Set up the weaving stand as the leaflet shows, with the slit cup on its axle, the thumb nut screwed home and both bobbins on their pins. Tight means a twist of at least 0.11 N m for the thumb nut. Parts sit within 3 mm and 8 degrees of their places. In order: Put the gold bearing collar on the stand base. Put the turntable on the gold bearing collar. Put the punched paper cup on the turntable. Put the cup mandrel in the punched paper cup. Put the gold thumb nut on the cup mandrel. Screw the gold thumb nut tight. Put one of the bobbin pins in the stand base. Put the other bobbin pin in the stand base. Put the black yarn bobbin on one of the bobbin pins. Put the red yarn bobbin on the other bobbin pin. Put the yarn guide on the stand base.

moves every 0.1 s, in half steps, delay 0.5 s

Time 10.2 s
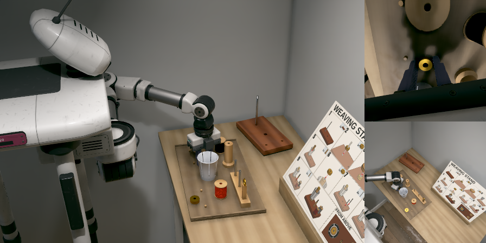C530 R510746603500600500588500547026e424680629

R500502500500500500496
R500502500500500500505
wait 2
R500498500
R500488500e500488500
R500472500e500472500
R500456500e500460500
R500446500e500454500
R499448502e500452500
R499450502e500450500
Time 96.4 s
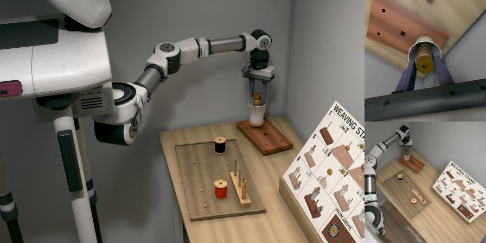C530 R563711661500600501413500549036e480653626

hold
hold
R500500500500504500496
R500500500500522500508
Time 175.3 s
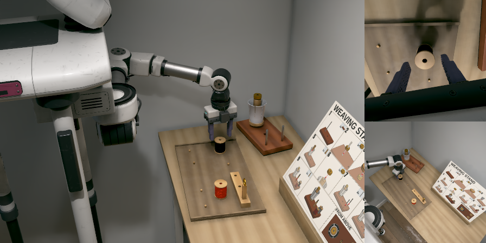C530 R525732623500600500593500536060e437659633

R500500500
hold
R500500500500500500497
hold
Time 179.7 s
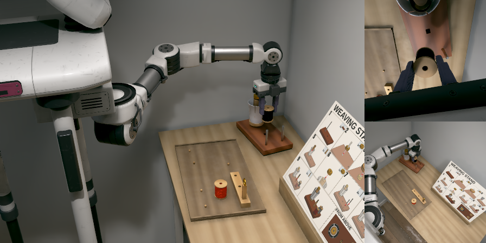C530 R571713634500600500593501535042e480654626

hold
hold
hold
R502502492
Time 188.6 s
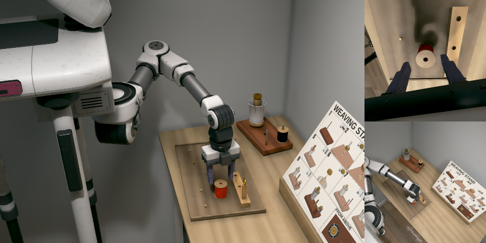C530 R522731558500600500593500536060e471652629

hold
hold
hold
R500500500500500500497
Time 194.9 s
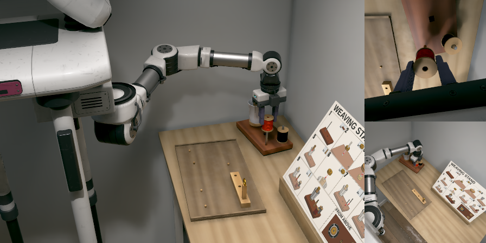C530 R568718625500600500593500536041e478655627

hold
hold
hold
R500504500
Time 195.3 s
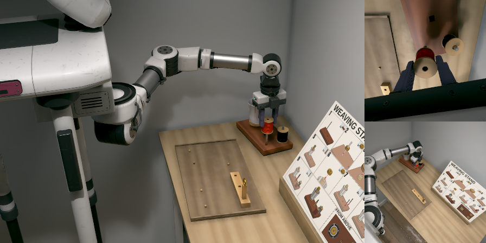C530 R568720625500600500593500536041e478656627

R500512500
R500524500
R500534500
R500542500
R500544500
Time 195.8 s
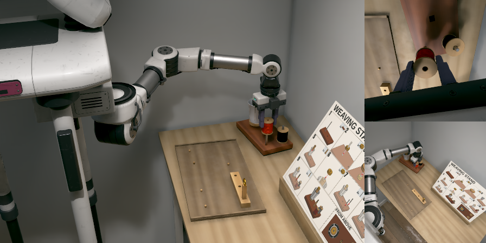C530 R568721625500600500593500536041e478656627

R500538500
R500528500
R500518500
R500512500
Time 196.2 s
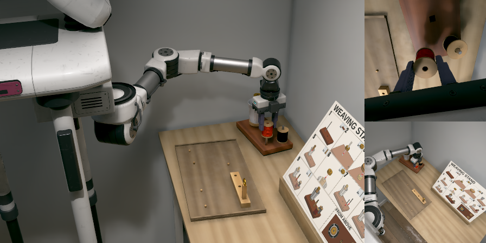C530 R568725625500600500593500536041e478658627

R500506500
R500504500
hold
hold
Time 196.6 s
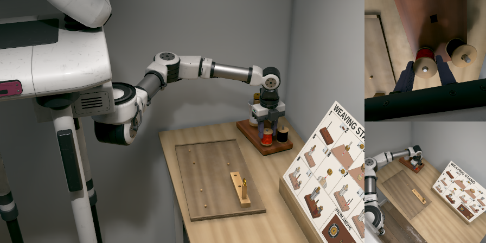C530 R568733625500600500594500535041e479662628

hold
R500500500500500500513
hold
hold
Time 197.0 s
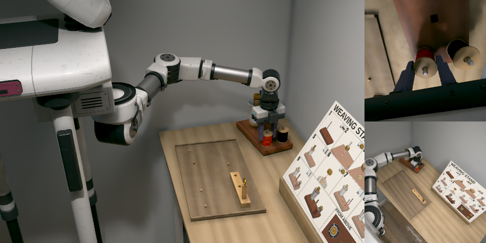C530 R568735625500600500593500536041e479663628

hold
hold
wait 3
R500488500
R500470500
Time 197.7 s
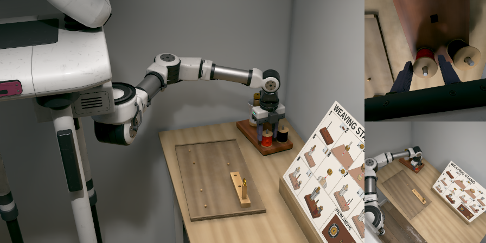C530 R568735625500600500593500535054e479663628

R500442500
R497424495500500500497
R489430470500502500500
R479450440500506500500
R472472420500508500500e481484503
R467488408500508500500
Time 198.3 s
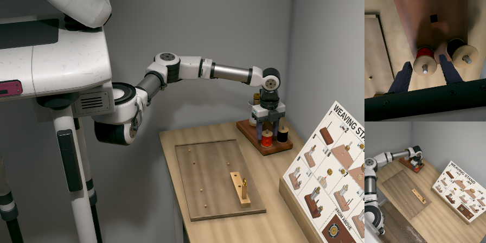C530 R568732625500600500593500536054e479662628

R466496404499508502497
R466496404498508501500
R466498404498508501497
R464498403498508499500
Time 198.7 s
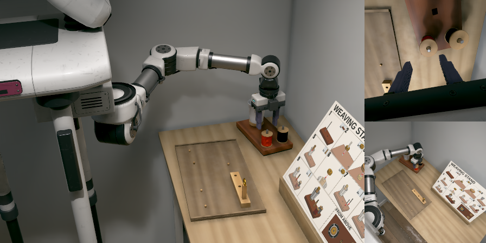C530 R566719619500600501594500534054e476654628

R465496401500508500497
R466496404500508500500
R466496404499510502497
R466498404498510501500
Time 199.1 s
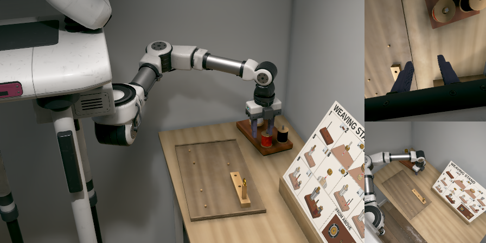C530 R559717600500600501596500528048e474652628

R466498404498508501497
R467500408500508500500
R472506426500506500497
R479514447
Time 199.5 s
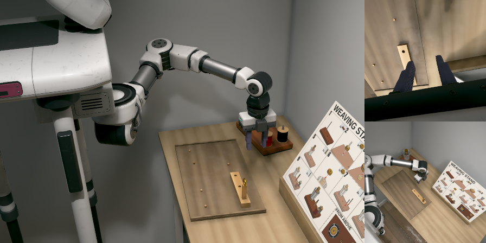C530 R552716580501600501597499523042e475649627

R484518460498500501497
R487520465
R490516475500500500497
R493510486
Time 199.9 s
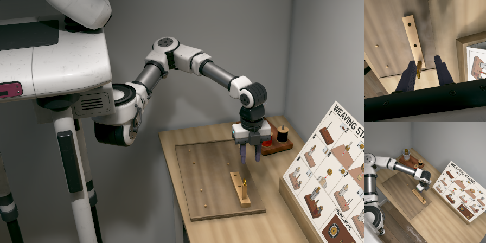C530 R545716560500600501599500516036e482647624

R496504493
hold
hold
hold
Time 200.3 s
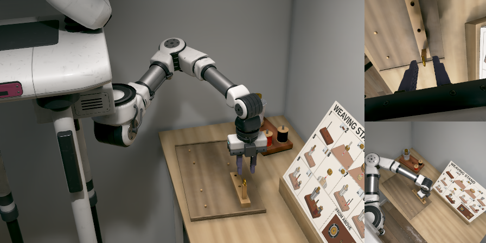C530 R541719551500600500599500515030e487648621

R502508501500500500497
R502516501
R502526501
R500532500500500500497
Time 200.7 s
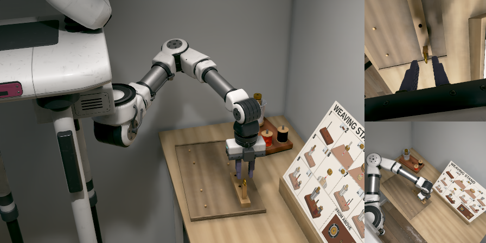C530 R540720548500600500599500515027e488648621

R500528500
R500520500500500500497
R502510501
R500504500
hold
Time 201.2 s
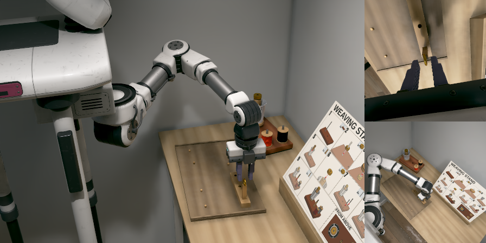C530 R540723549500600500599500515024e489649621

hold
R500500500500500500494
hold
R500500500500500500497
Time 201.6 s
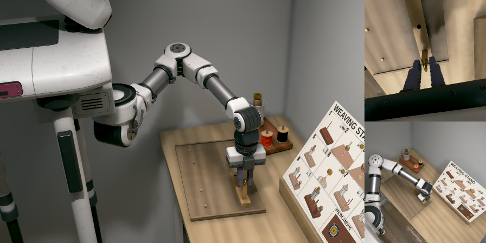C530 R540728549500600500599500515018e490652621

hold
R500500500500500500497
hold
hold
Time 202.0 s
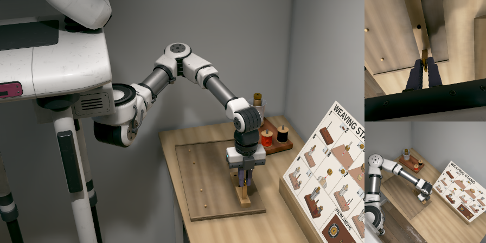C530 R540728549500600500599500515012e490652621

hold
R500498500
R500494500
R500486500
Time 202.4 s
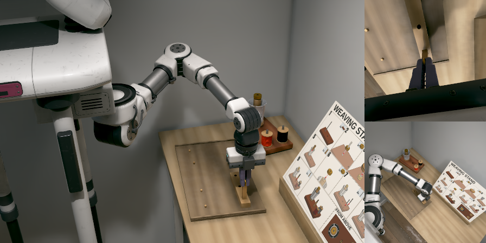C530 R540728549500600500599500515004e490652621

R500482500
R500480500
R500478500
R502472501
R501464502
R503450505
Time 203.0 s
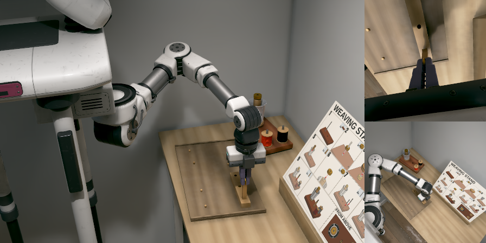C530 R540726548500600500599500515004e489651621

R504438509
R504432516
R506436524500502500500
R513452543500516500500
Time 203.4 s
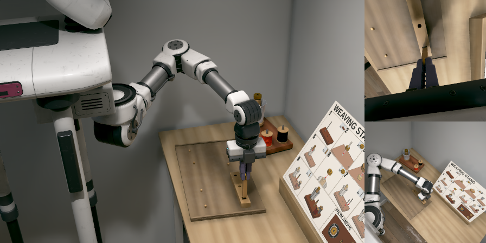C530 R541721549500600500599500515004e489648621

R521470562500530500500
R525486577500536500500
R526496586500538500500
R525500590502538501500
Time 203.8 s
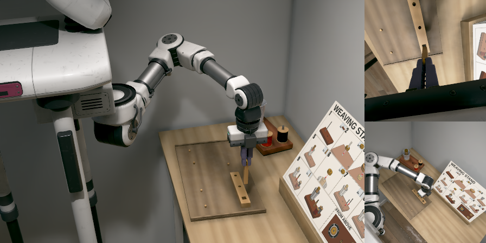C530 R541708551500600500599500515004e485643621

R527500590502538501500
R527498590502538501500
R528498588500538500500
R528498588500538500500
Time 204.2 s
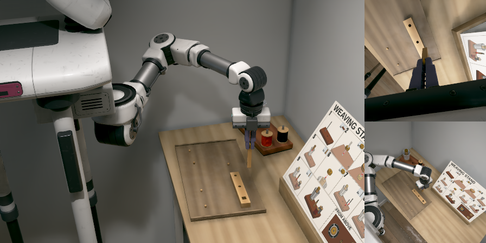C530 R546702564500600500600500495004e479644624

R528498588500540500500
R528498588502540501500
R528498588502538499500
R526498588501538498500
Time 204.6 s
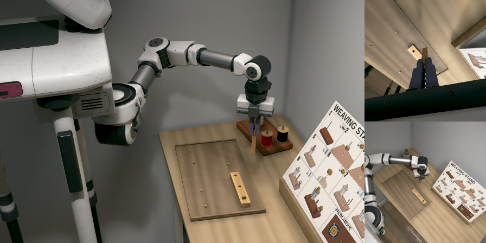C530 R551702583500600500595500468004e473649627

R525498590500538500500
R527500590502538501500
R528500588502540499500
R526500588501540498500
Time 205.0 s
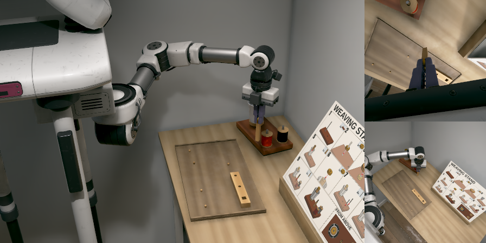C530 R557702601499600500582500443004e472652629

R526500586500538500500
R526508573502532501500
R522518558502524499500
R516528542502516499500
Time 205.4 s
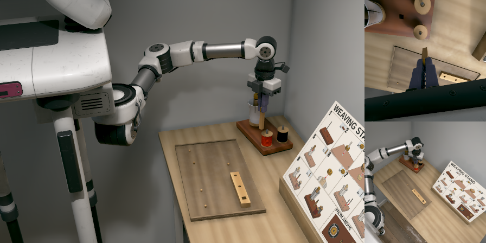C530 R563702620499600500563500423004e473654628

R510534532
R508540525500504500500
R507542521
R505540512500502500500
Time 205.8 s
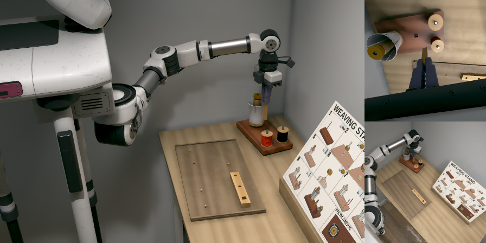C530 R568703637499600500542500409004e478656627

R501536504
R500534500
R498530499
R498524499
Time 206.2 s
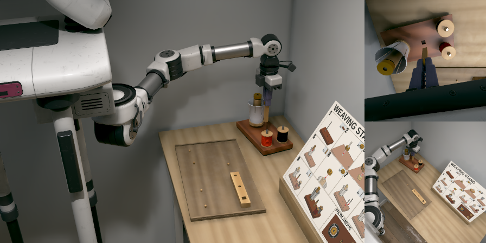C530 R570710643500600500537500407004e481659626

R500516500
R500508500
hold
hold
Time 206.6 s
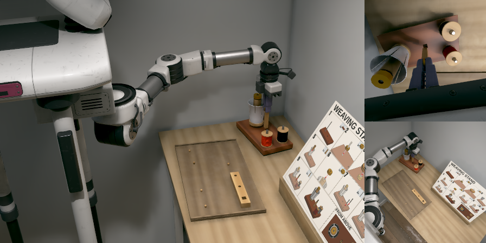C530 R570718644500600500536500407004e482663626

hold
R500502500
R502506501
R502510501
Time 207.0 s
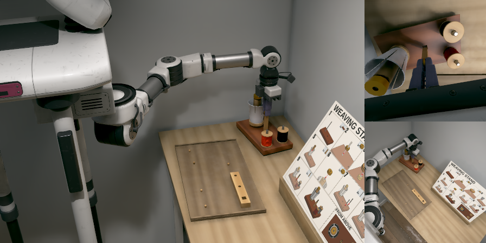C530 R570721644500600500536500407004e481665627

R500512500
R500510500
R500506500
R500504500
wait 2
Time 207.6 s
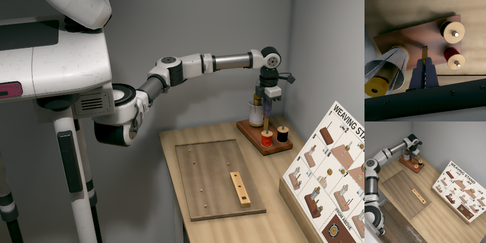C530 R570722644500600500536500407004e482666627

hold
hold
R500502500
R500504500
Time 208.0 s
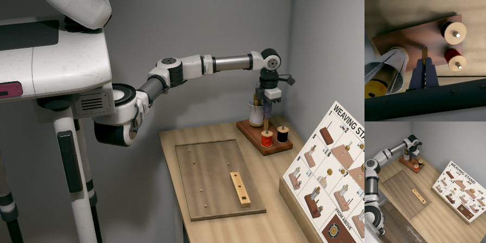C530 R570723644500600500536500407004e482666627

R500506500
R500506500
R500506500
R501504498
R501504498
R500504500
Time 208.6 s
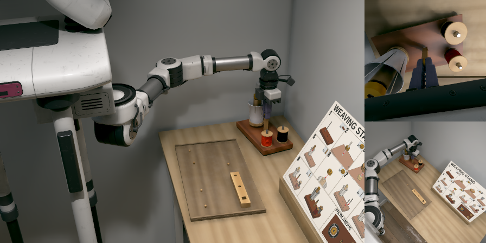C530 R570724644500600500536500407004e481667627

hold
hold
hold
R500500500
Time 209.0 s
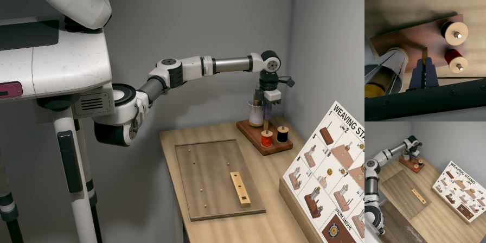C530 R570725644500600500536500407004e481667627

R500502500
R500506500
R500508500
R500508500
R500508500
R500508500
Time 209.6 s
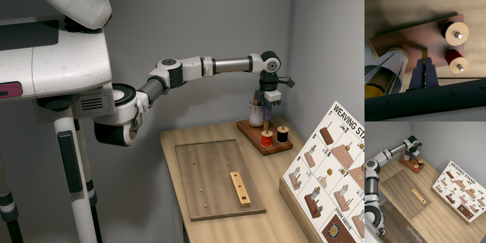C530 R570725644500600500536500407004e481667627

R500508500
R500508500
R500508500
R500506500
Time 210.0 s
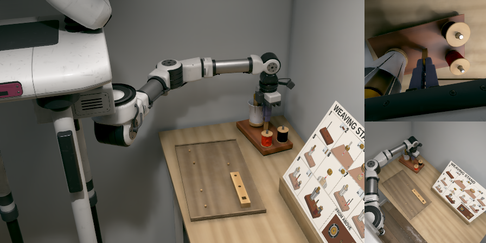C530 R570727644500600500536500407004e481668627

R500508500
hold
hold
hold
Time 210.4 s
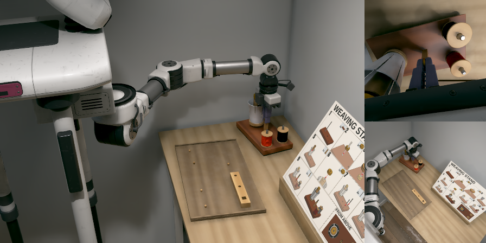C530 R570728644500600500536500407004e481669627

R500510500
R500512500
R500514500
R500516500500500500500
hold
hold
R500512500
R500508500
R500504500
R500502500
R500500500
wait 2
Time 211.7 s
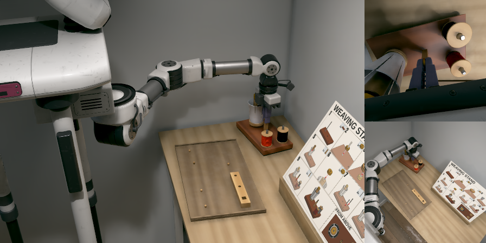C530 R570728644500600500536500407004e481669627

R500500500500500500516
hold
hold
hold
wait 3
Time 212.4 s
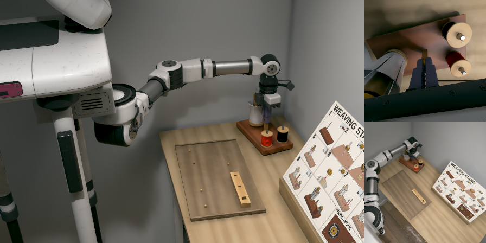C530 R570728644500600500536500407004e481669627

hold
R500492500
R500482500
R500464500
R500450500
R502440501
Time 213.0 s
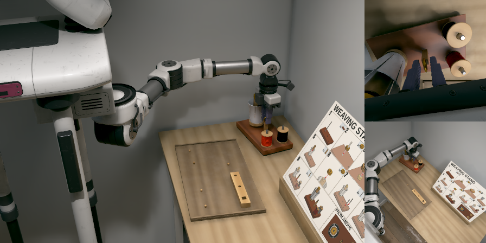C530 R570728644500600500536500407020e481669627

R500436500500500500503
R497434497
R491432494500500500512
R479430486
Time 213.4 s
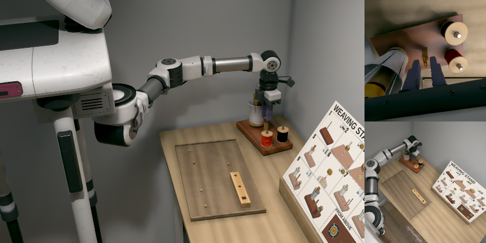C530 R570723644500600500536500407020e481667627

R463432477500500500512
R442454470
R424480461499500502511
R415498456
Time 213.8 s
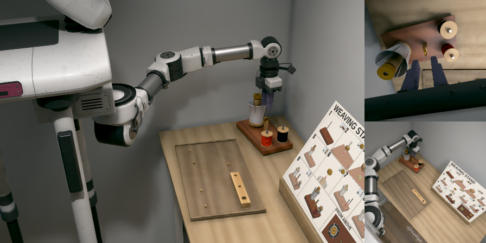C530 R570710644500600500536500407030e481660626

R413502456498500499512
R411504455498500499500e411510515
R411504453498500501510
R415504454
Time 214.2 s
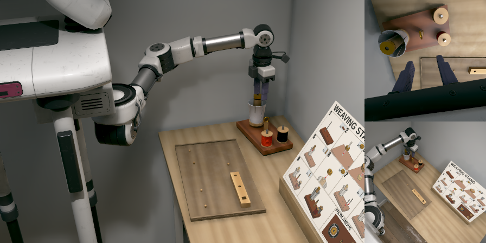C530 R561698639500600501537501407051e474654628

R424504459499500502503
R444502470
R464502480
R484502491
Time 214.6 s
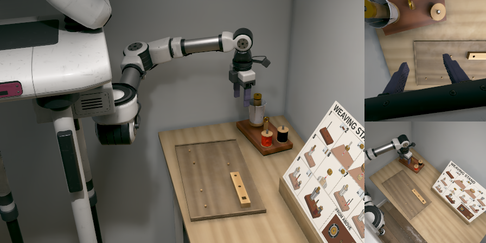C530 R542698629501600501536501407074e455654632

R495502496
hold
hold
R501490498500500500503
